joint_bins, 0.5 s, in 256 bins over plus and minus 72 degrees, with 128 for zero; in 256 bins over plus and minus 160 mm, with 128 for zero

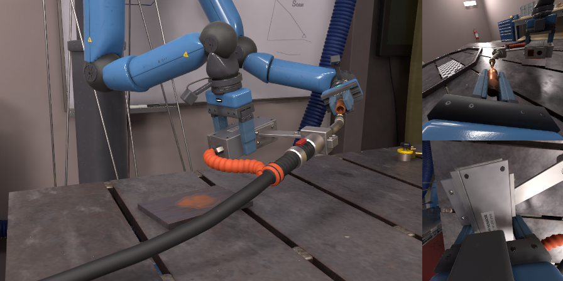R joints 10 -11 122 12 -104 -66, 383 -223 111, 13 18 -98, 86 -51 2, 71. L joints 1 21 60 82 -85 56, 572 -1 176, 7 -99 -14, -90 0 -44, 22. Torso joints 713. Camera 665 -1094 333, -36 91 -23, 93 37 1

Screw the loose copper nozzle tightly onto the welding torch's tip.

128 128 128 128 128 128 164 118 130 122 130 138 90 0 128
